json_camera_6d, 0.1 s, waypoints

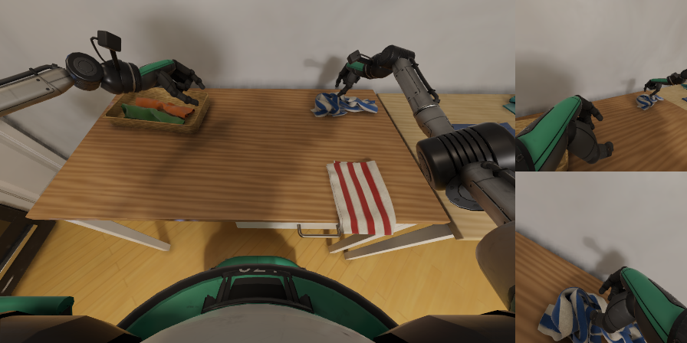R 318 -324 672, -18 38 91, 0 -92 38, 20, tips 15 22 124, 15 72 125, 6 44 74, -10 40 66, -21 39 60. L -167 -217 475, 72 36 59, -16 92 -37, 27, tips 15 -17 124, 15 -76 125, 6 -43 74, -10 -40 66, -22 -39 60. Base. Head 0 52. Camera 1307, 0 -53 -85
{"right": {"position": [0.318, -0.324, 0.672], "rotation": [-0.984, -0.067, -0.163, 0.000, -0.924, 0.382], "gripper": 0.020, "thumb": [0.015, 0.022, 0.124], "index": [0.015, 0.072, 0.125], "middle": [0.006, 0.044, 0.074], "ring": [-0.010, 0.040, 0.066], "little": [-0.021, 0.039, 0.060]}, "left": {"position": [-0.167, -0.217, 0.475], "rotation": [0.678, -0.170, -0.715, -0.159, 0.916, -0.369], "gripper": 0.027, "thumb": [0.015, -0.017, 0.124], "index": [0.015, -0.076, 0.125], "middle": [0.006, -0.043, 0.074], "ring": [-0.010, -0.040, 0.066], "little": [-0.022, -0.039, 0.060]}, "base": [0.000, 0.000, 0.000], "head": [-0.001, 0.906]}

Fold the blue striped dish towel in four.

{"right": {"position": [0.318, -0.314, 0.681], "rotation": [-0.986, -0.062, -0.155, -0.001, -0.926, 0.378], "gripper": 0.020, "thumb": [0.015, 0.022, 0.124], "index": [0.015, 0.071, 0.125], "middle": [0.006, 0.044, 0.074], "ring": [-0.010, 0.040, 0.066], "little": [-0.022, 0.039, 0.060]}, "left": {"position": [-0.168, -0.217, 0.476], "rotation": [0.681, -0.160, -0.715, -0.163, 0.918, -0.360], "gripper": 0.027, "thumb": [0.015, -0.018, 0.124], "index": [0.015, -0.076, 0.125], "middle": [0.006, -0.043, 0.074], "ring": [-0.010, -0.040, 0.066], "little": [-0.021, -0.039, 0.059]}, "base": [0.000, 0.001, 0.000], "head": [0.015, 0.894]}
